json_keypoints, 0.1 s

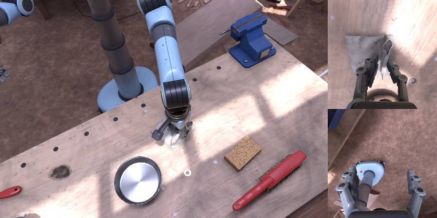R 515 -241 980, 0 0 -100, 0 -100 0, 104. L 548 540 907, 0 0 -100, 44 90 0, 21. Camera 880 651 1626, -49 -22 -85, -28 96 -9
{"right": {"points": [515.3, -240.9, 1099.9, 515.3, -179.0, 979.9, 515.2, -303.0, 980.0]}, "left": {"points": [548.6, 540.0, 1026.9, 557.7, 558.4, 906.9, 539.3, 521.4, 907.0]}}

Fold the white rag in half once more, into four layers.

{"right": {"points": [515.0, -240.9, 1100.0, 515.0, -178.9, 979.9, 515.0, -302.9, 980.0]}, "left": {"points": [548.7, 539.6, 1027.0, 560.0, 562.3, 907.0, 537.7, 517.4, 906.9]}}
